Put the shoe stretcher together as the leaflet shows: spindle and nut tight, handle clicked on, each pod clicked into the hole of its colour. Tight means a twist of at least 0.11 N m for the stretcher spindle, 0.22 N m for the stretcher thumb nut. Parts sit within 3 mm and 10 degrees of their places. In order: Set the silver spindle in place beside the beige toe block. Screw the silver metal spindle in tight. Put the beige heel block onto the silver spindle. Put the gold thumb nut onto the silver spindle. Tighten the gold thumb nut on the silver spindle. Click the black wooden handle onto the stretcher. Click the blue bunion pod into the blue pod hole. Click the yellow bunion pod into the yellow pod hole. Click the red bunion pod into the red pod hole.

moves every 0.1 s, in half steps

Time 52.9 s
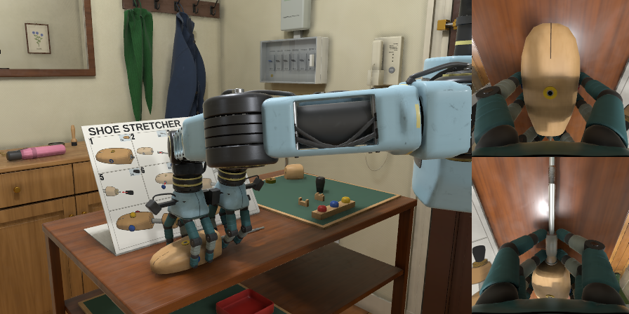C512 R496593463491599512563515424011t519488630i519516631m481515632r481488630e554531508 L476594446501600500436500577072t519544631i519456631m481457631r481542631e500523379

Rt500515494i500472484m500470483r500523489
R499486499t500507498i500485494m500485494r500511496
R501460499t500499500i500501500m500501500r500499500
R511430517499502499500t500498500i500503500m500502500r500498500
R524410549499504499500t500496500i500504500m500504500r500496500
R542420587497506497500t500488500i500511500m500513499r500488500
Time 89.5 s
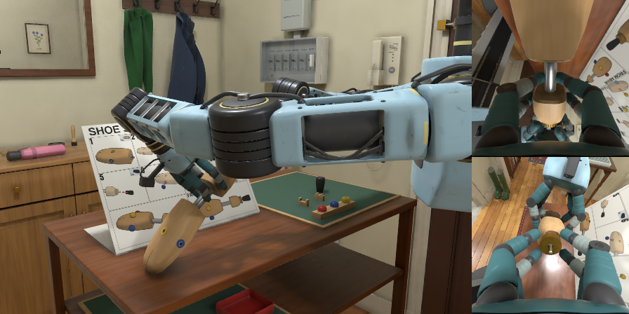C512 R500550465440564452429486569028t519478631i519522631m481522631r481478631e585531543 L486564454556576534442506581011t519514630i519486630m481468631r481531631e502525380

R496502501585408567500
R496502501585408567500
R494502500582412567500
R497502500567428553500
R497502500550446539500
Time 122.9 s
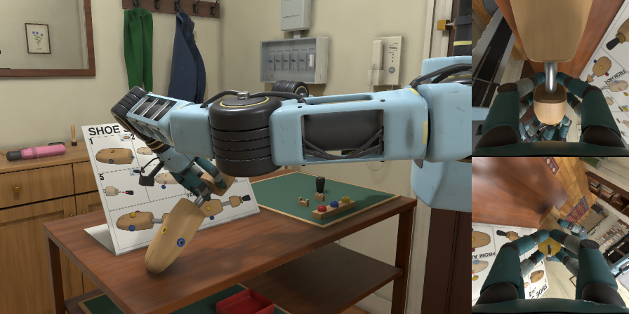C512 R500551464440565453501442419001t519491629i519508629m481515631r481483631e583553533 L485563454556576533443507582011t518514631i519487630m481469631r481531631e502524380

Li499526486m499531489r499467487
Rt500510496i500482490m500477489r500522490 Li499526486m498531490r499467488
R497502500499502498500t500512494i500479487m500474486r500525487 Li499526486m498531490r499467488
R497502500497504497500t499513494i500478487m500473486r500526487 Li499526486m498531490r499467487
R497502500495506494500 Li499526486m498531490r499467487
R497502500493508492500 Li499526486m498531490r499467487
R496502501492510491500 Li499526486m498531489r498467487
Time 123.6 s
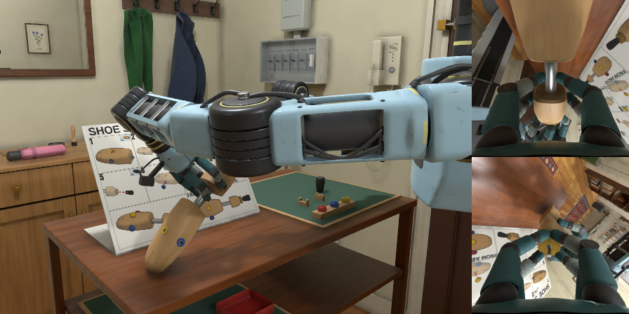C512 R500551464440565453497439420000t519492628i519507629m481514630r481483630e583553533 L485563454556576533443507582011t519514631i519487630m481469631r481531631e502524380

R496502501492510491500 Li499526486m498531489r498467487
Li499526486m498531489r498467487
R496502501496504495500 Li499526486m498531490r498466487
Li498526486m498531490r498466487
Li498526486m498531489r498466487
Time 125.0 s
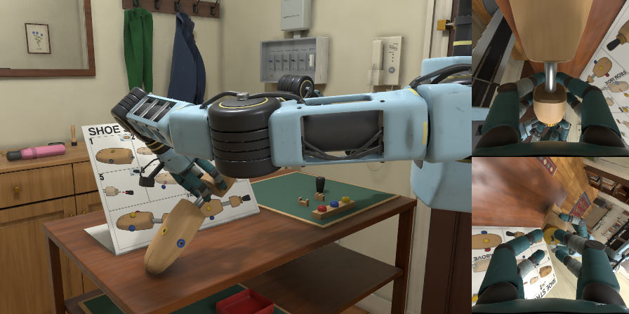C512 R505548471440565454491437423023t519478630i519518630m481519630r481480630e589552537 L486564454556576533442507582011t519514631i519486630m481468631r481531631e502525380

R561518637i500513501r500489501 Li498526486m498532489r498467487
R560530644506494498500t500497500m500505500r500495500 Li498527486m498532489r498467487
R557536644516490497500 Li498527486m498532489r498467487
R555536646527482495500 Li498527486m498532489r498467487
R554536644542474493500 Li498527485m498532489r498467487
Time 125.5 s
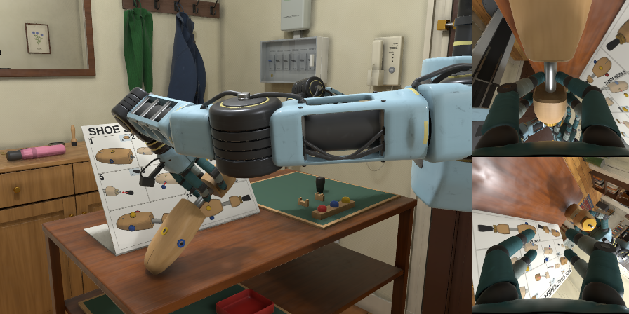C512 R517552497441567454493439421045t519469631i519530631m481531631r481469631e616542546 L486564454556576534442506581011t519514630i519486631m481468631r481531631e502525380

R558536643552464489500 Li499527485m498532489r498467487
R564536640559456486500 Li499527485m498532489r498467487
R571536637561448482500 Li499527485m498532489r499467487
R577536631563442477500 Li499527485m498532489r499467487
R584538623561438476500 Li499527485m499532489r499467487
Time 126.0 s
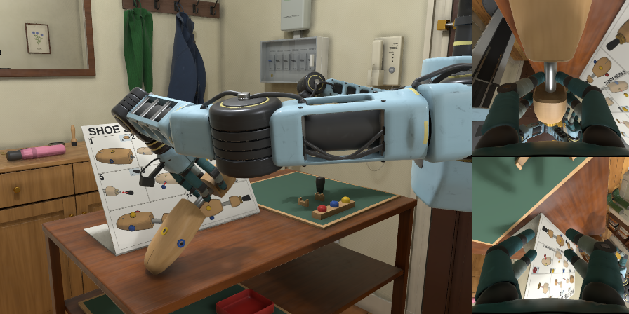C512 R532559526458585468513471405045t519469631i519530631m481531631r481469631e627528548 L486564454556576534442506581011t519514630i519486631m481468631r481531631e502525380

R590540615559436473500 Li499527485m499532489r499467487
R593540610553436470500 Li499527485m499532489r499467487
R595542609546438465500 Li499527485m499532489r499467487
R595544606539442466500 Li499527485m499532489r499467487
R591548601532450470500 Li499527485m499532489r499467487
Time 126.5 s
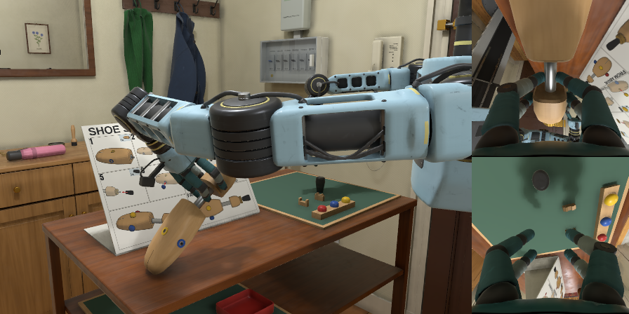C512 R555568552487599492554500416045t519469631i519530631m481531631r481469631e633508547 L486564454556576534442506581011t519514630i519486631m481468631r481531631e502525380

R578548583523462475500 Li499527485m499532489r499467487
R555548561515476481500 Li499527485m499532489r499467487
R532540536509486489500 Li499527485m499532489r499467487
R513526518 Li499527485m499532489r499467487
R501512507503496497500 Li499527485m499532489r499467487
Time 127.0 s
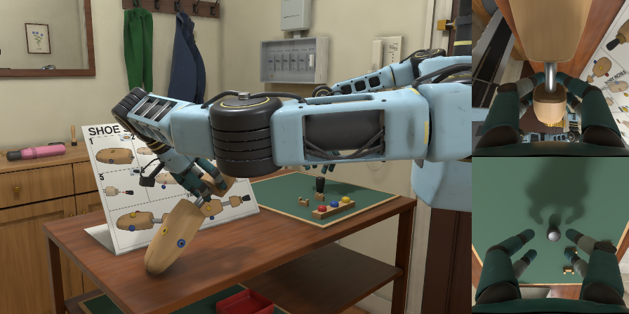C512 R568576564499600500567501426045t519469631i519530631m481531631r481469631e634502546 L486564454556576534442506581011t519514630i519486631m481468631r481531631e502525380

Li499527485m499532489r499467487
Li499527485m499532489r499467487
R492502499 Li499527485m499532489r499467487
Li499527485m499532489r499467487
Li499527485m499532489r499467487
R490502498
hold
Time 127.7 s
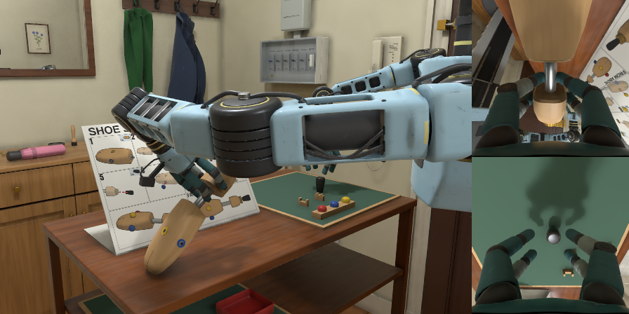C512 R568577564500600501568501427045t519469631i519530631m481531631r481469631e634502545 L486564454556576534442506581011t519514630i519486631m481468631r481531631e502525380

hold
hold
R495520494t500505500i500495500m500495500r500505500
R499536490
R501546489t500505500m500495500
R498544494t500505500i500495500m500495500r500505500
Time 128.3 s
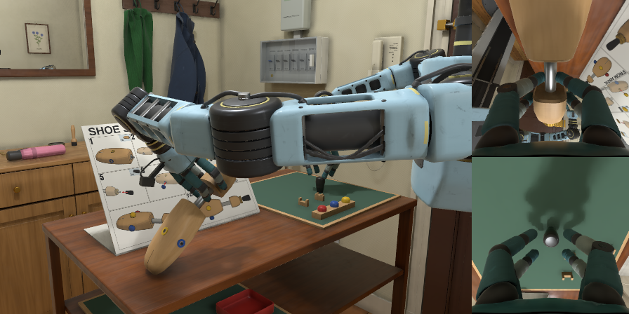C512 R569581563500600501568501427036t519474631i519526631m481527631r481473631e634502546 L486564454556576534442506581011t519514630i519486631m481468631r481531631e502525380

R495530497t500505500i500495500m500495500r500505500
Rm500495500r500505500
Rt500505499i500493499m500492498r500507499
Rt500501500i500499500m500499500r500501500
hold
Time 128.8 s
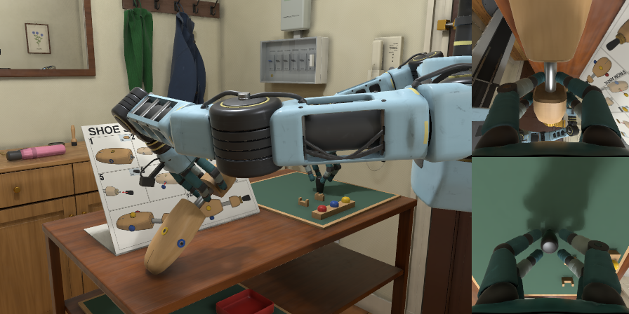C512 R569585562500600501568501427024t519480631i519520631m481520631r481480631e634504546 L486564454556576534442506581011t519514630i519486631m481468631r481531631e502525380

Rm500502501r500499501
Rt500505500i500496500m500496500r500504500
Rt500505500m500495500
Rt500505500m500495500r500505500
Rt500505500i500496500m500495500r500505500
Rt500505500i500496500m500495500r500504500
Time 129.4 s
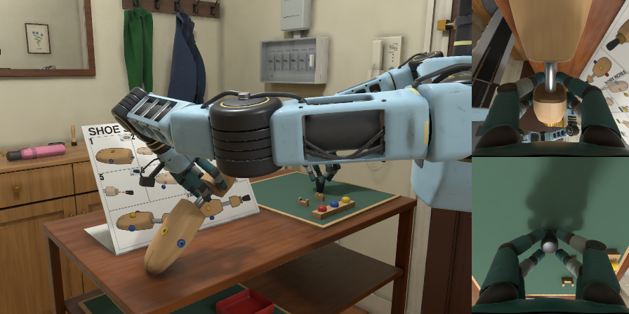C512 R569585562500600501568501427015t519485631i519516631m481516631r481484631e634504546 L486564454556576534442506581011t519514630i519486631m481468631r481531631e502525380

Rt500505500i500496500m500495500r500505500
Rt500505500i500496500m500495500r500505500
Rt500505500i500496500m500495500r500505500
Rt500505500i500496500m500495500r500505500
Rt500499500i500496500m500500499r500505500
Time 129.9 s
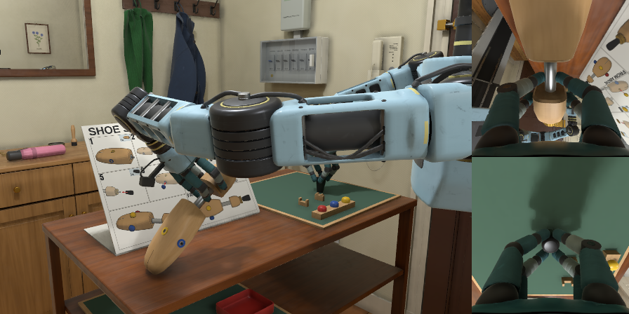C512 R569585562500600501568501427002t519493631i519511631m481510632r481490631e634504546 L486564454556576534442506581011t519514630i519486631m481468631r481531631e502525380

Rt500498500i500496501m500501500r500505500
Ri500496501r500505500
Ri500495500
Rt500505498i500495497m500493497r500506497
Rt500508497i500490495m500488495r500511494
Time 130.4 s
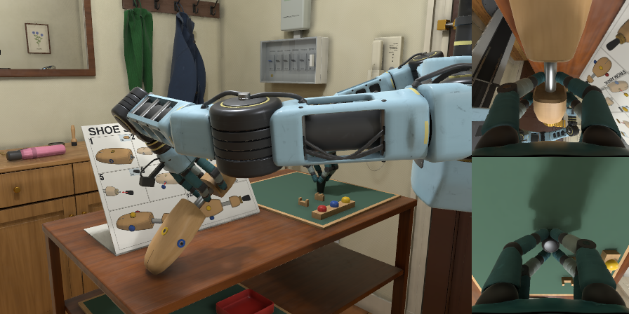C512 R569584562500600501568501427000t519491631i519507632m481510631r481493632e634504546 L486564454556576534442506581011t519514630i519486631m481468631r481531631e502525380

Rt500511495i500487492m500484493r500515491
R492500499t500508496i500488493m500488494r500513493
R489478496t500509496i500486493m500487494r500515492
R485452489498498501500m500487493
R469430461495490507500i500486493
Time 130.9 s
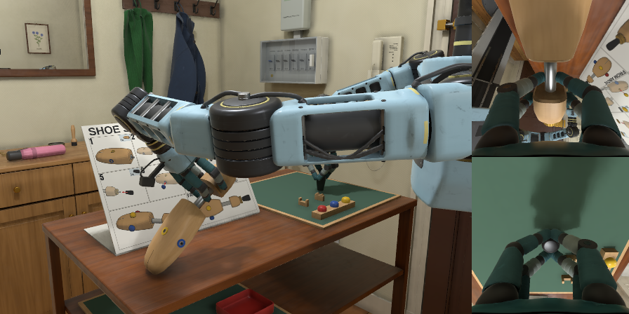C512 R569582562499600501568502427000t519495630i519507630m481507630r481495631e634502546 L486564454556576534442506581011t519514630i519486631m481468631r481531631e502525380

R451420429489482512500
R433422399486472520500t499509495i500483491m500485492r500517490
R423428381483464526500t499511495i500481490m500483491r500519489
R419436374482460531500t499512494i500479489m500481490r500521488
R417438371481456536500i500479488
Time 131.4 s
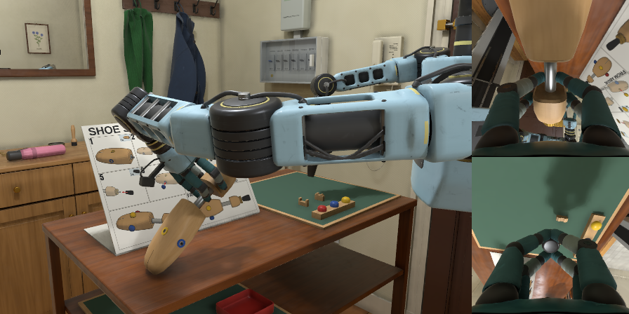C512 R557566544486599492580506440000t519495630i519506630m481506630r481495630e635501545 L486564454556576534442506581011t519514630i519486631m481468631r481531631e502525380

R415438369482454540500
R415438369483452544500
R414440371485452547500e491550511
R412442372485452550500e478568514
R412442372488454550500e455592513
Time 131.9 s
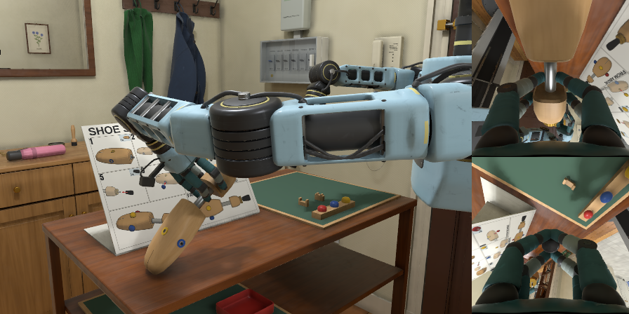C512 R542554519463589474590527466000t519495630i519506630m481506630r481495630e632515548 L486564454556576534442506581011t519514630i519486631m481468631r481531631e502525380

R415442372491458550500e440600507
R417440371494462551500
R420440371495466549500
R422442377497472545500
R426446384497476540500
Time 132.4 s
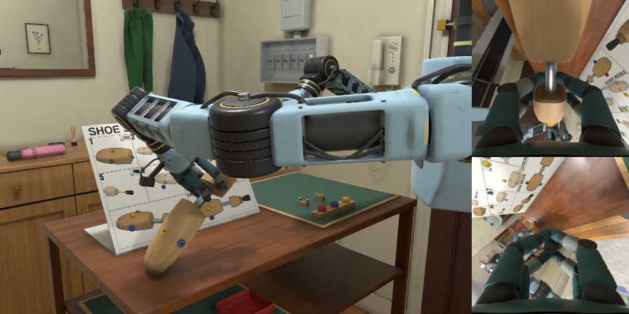C512 R527543495447574460584553487000t519495630i519506630m481506630r481495630e612537548 L486564454556576534442506581011t519514630i519486631m481468631r481531631e501525380

R432460400498482531500
R438476416498488523500
R449496438
R459510456
R472514474
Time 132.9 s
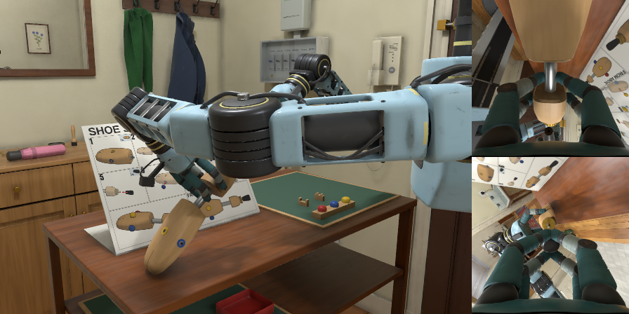C512 R514537477439564454574567495000t519495630i519506630m481506630r481495630e594543543 L486564454556576534442506581011t519514630i519486631m481468631r481531631e501525380

hold
Rt500510495i500483491m500484492r500518490
Rt500507497i500486493m500487494r500515493
hold
hold
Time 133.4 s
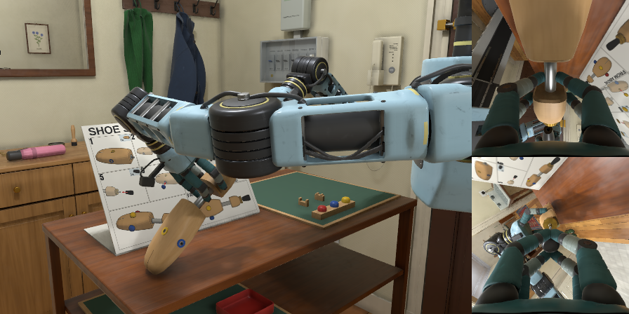C512 R513538475439564453574567495000t519495630i519506630m481506630r481495631e592544542 L486564454556576534442506581011t519514630i519486631m481468631r481531631e501525380

R494502500r500515492
R492506499501502502500t499508496
R487510498501504502500
R486512496
R488512495
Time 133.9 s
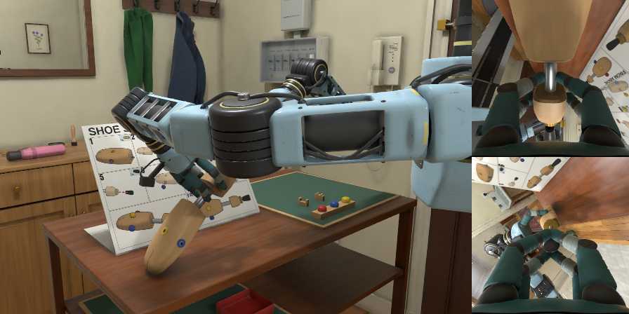C512 R511539475437563455573568494000t519495630i519506630m481506630r481495631e592545542 L486564454556576534442506581011t519514630i519486631m481468631r481531631e502525380

R488514495501502502500
R488514495
R489514494
R489512494
R488510492
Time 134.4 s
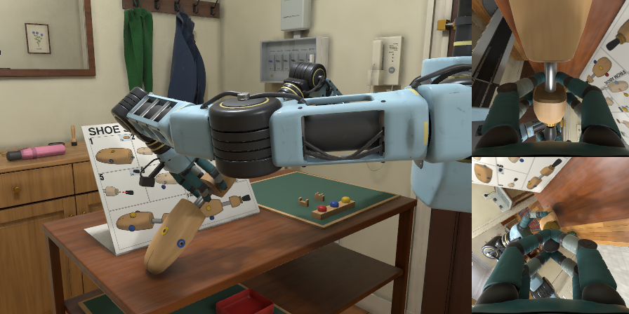C512 R510542474437563455573569494000t519495630i519506630m481506630r481495631e591546541 L486564454556576534442506581011t519514630i519486631m481468631r481531631e502525380

R488510492
R488510492
R489510494 Lt499482491
R489510494
R489510494
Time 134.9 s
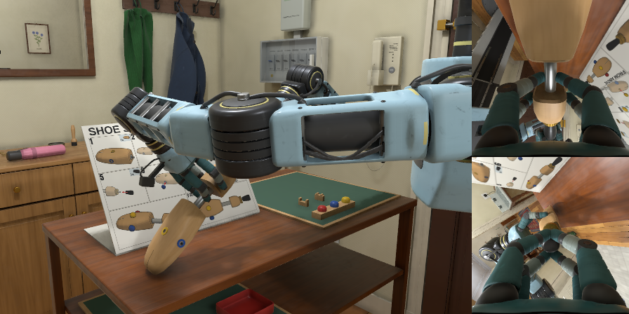C512 R508543473437563456573568494000t519495630i519506630m481506630r481495631e590547540 L486564454556576534442506581011t518514630i519486631m481468631r481531631e502525380

R486510493
R486510493
R489510494
R489510494t500509495i500483491m500484492r500517490
R496504498t500511494i500480489m500481490r500520488 L493502501
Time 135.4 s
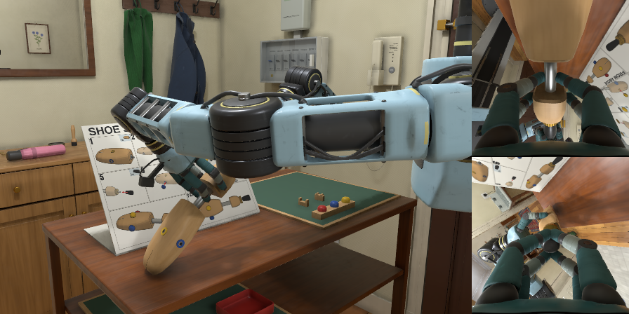C512 R507544472437563455573569494000t519495630i519506630m481506630r481496631e589547539 L485564453556576534442506581011t518514630i519486631m481468631r481531631e502525380

R496502501t500512494i500479488m500480489r500521488
Rt499512494
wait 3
R498500501t500510495i500482490m500484491r500518490
R500496503
hold
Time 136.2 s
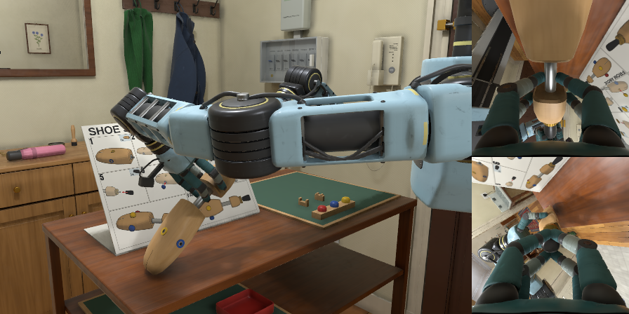C512 R507544472437563455573568494000t519496629i519506630m481506630r481495631e589547539 L485564453556576534442506581011t518514630i519486631m481468631r481531631e501525380

R500498503i500481490m500483491r500519489
Rt499512494i500479488m500481489r500521487
hold
hold
R516492512t499509495i500483490m500484491r500517490
R538486528500500497500t499496500i500498497m500498498r500502497
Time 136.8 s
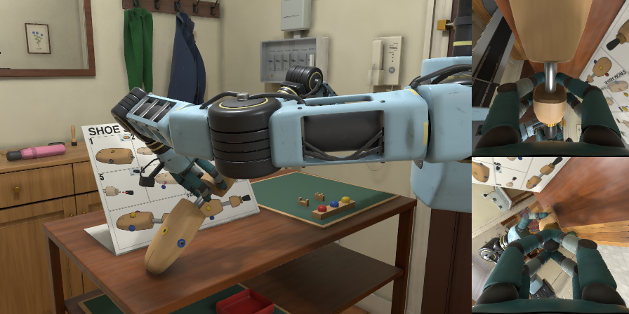C512 R508543473436563455573569494000t519495629i519506630m481506630r481495631e590547540 L485564454556576534442506581011t518514630i519486631m481468631r481531631e501525380

R567500553495502491500t500482502i500515500m500516501r500483500
R589526568489504481500t500477502i500522501m500522501r500477501 L494500502
R601552576481506472500r500479501 L499496511498500501500
R601566576477506464500t500491500 L506492522
R592568569476506463500 L515490532497498505500
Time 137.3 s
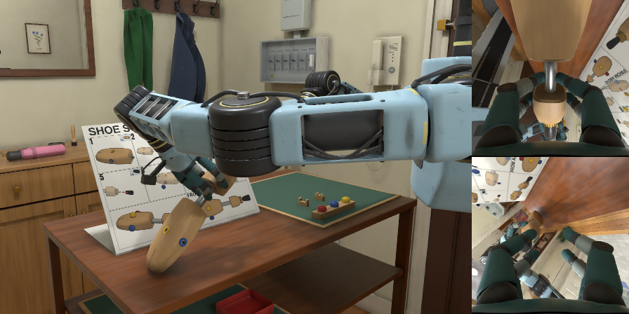C512 R528550487444567451581556484038t519472631i519527631m481527631r481473631e615539547 L487563455555576533442507581011t518514630i519486631m481468631r481531630e502524380

R581566557478504463500e637300511 L517494538497498505500
R577564555480504462500 L521500545494498508500
R582568567482508458500 L525508556492498509500
R592574581481514453500 L531514566491498511500
R602578586482516452500 L536516572492498512500
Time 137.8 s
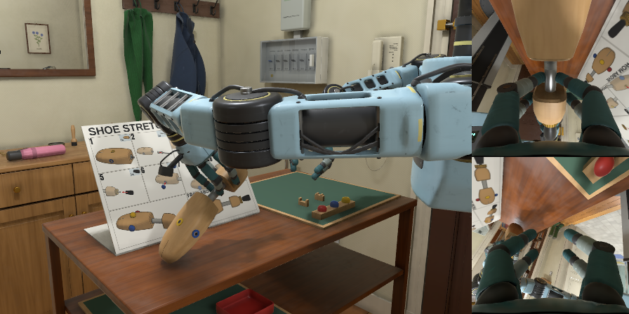C512 R547564500461572443592528473040t519472631i519528631m481528631r481472631e635505546 L493564465550581530441507580011t518514630i519486631m481468631r481531630e502523386

R605578584483514453500 L534518569492498512500
R597574575486510459500 L526520557494498511500
R582568561490508467500 L517522544494498508500
R561560545493504477500 L508522530
R539550530498502486500 L503518521497498503500
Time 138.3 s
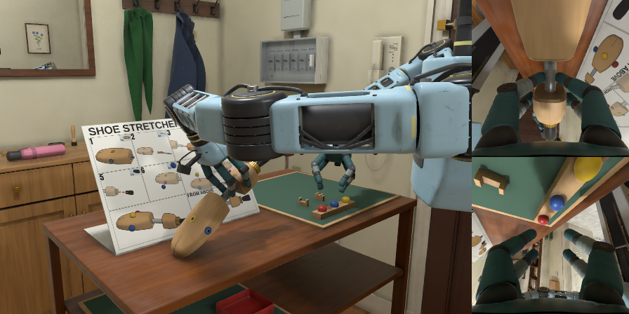C512 R566577513474574438594504465040t519472631i519528631m481528631r481472631e639496542 L499568475545585527439507579011t518514630i519486631m481468631r481531630e505523394

R520532517
L495506507
R500508503 L494502502500500503500
hold
hold
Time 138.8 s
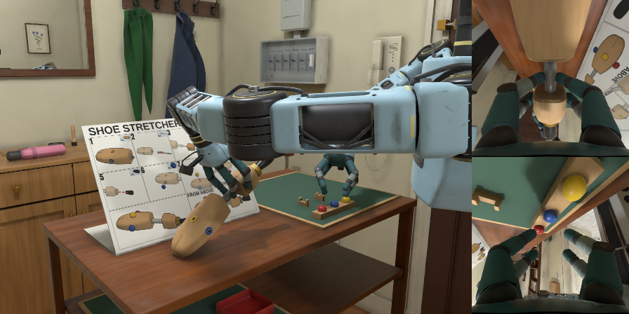C512 R568580515475575438594502465040t519472631i519528631m481528631r481472631e639497542 L499569476543586527439507579011t518514630i519486631m481468631r481531630e505523395

hold
R493520495t500503500i500498500m500498500r500502500
R493536492499500498500i500496500m500497500r500504500
R493544492t500507498i500490498m500490498r500510498
R496542495t500502500i500497500m500497500r500503500
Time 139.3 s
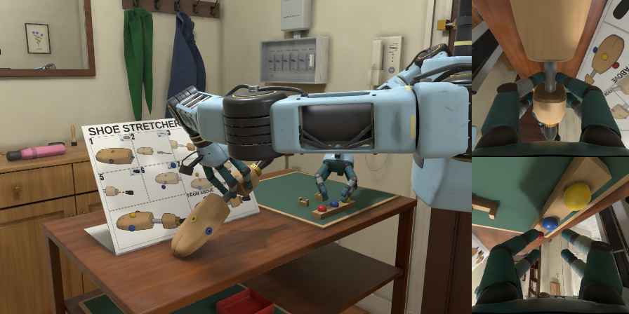C512 R568585514476574438594501465029t519477630i519523630m481523630r481477630e638500544 L499569476543586527439507579011t518514630i519486631m481468631r481531630e505523395

R497530497t500507499i500491498m500490498r500509498
Rt500498501i500503501m500502501r500497501 Lt501482492
Rr500497501
hold
R493502498
hold
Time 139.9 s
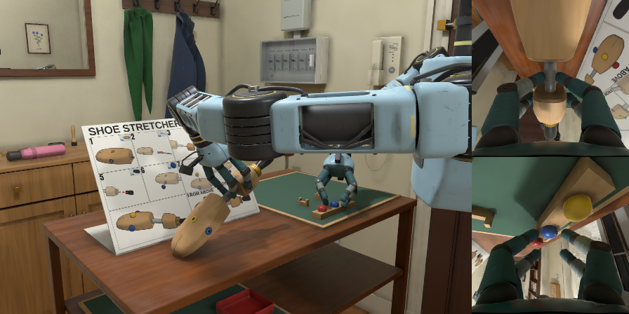C512 R568588514476575438594501465032t519476631i519524631m481524631r481476631e637502544 L499569476543586527439506579011t519514630i519486631m481468631r481531630e505523395

hold
hold
Rt500505500i500495500m500495500r500505500
hold
Rt500505500i500495500m500495500r500505500
Rt500505500i500495500m500495500r500505500
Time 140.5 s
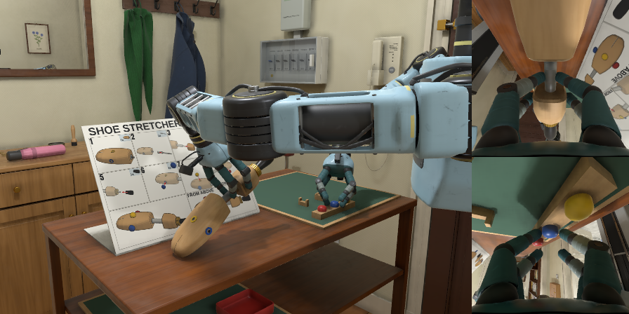C512 R568587514476575438594501465024t519480631i519520631m481520631r481480631e637502544 L499569476543586527439506579011t519514630i519486631m481468631r481531630e505523395

Rt500505500i500495500m500495500r500505500
Rt500501500i500498500m500495500r500505500
Ri500500499m500495500r500505500
Rt500500499i500500499m500495500r500505500
Rm500495500r500505500
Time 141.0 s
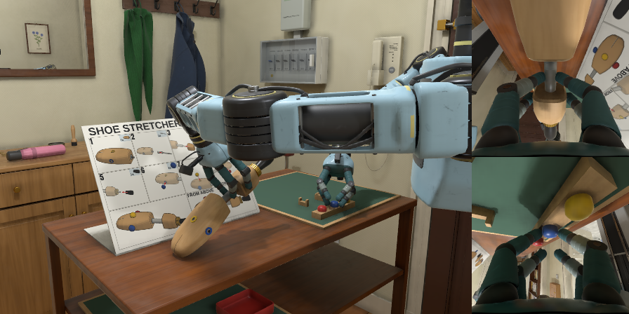C512 R568587514476575438594501465022t519481631i519519631m481513631r481487631e637502544 L499569476543586527439507579011t519514630i519486631m481468631r481531630e505523395

Rm500495500r500505500
Rm500495500r500505500
Rm500495500r500505500
Rm500495500r500505500
Rt500505499i500493498m500494497r500506497
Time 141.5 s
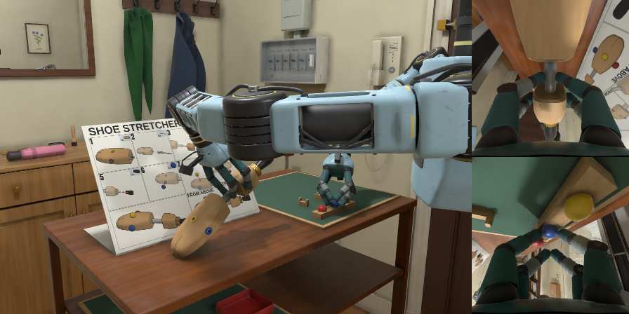C512 R568587514476575438594501465022t519481631i519519631m481507631r481493632e637502544 L499569476543586527439506579011t519514630i519486631m481468631r481531630e505523395

Rt500510497i500486495m500488493r500513493
Rt500513495i500481492m500483489r500518489
Rt500513495i500483493r500517490
Rt500514495i500482493m500483491
Rr500517491
hold
